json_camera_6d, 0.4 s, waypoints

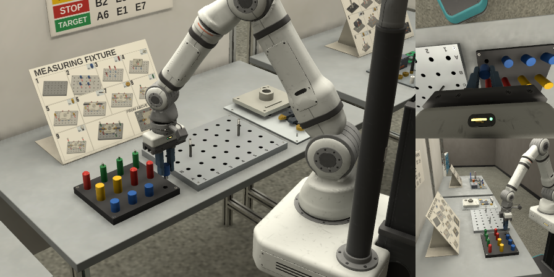R -116 82 1663, 1 88 48, -75 32 -57, 23. Camera 949, 0 -88 -48
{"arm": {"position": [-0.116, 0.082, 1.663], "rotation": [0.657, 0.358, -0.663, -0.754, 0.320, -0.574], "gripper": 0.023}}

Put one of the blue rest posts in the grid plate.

{"arm": {"position": [-0.080, 0.009, 1.707], "rotation": [0.656, 0.355, -0.666, -0.755, 0.321, -0.572], "gripper": 0.000}}
